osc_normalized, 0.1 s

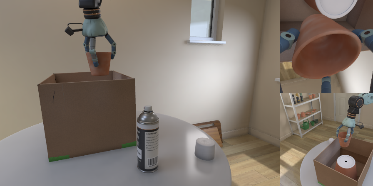R 665 176 337, 32 11 -94, 88 34 34, 87, tips 0 -55 147, 44 25 147, -42 24 147. Camera 106 -259 337, 89 41 -21, 42 -91 0

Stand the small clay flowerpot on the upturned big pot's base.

[0.005, 0.134, -0.051, 0.003, 0.003, -0.002, -0.01, 0.000, 0.000, 0.000, 0.000, 0.000, 0.000, 0.000, 0.000, 0.000]
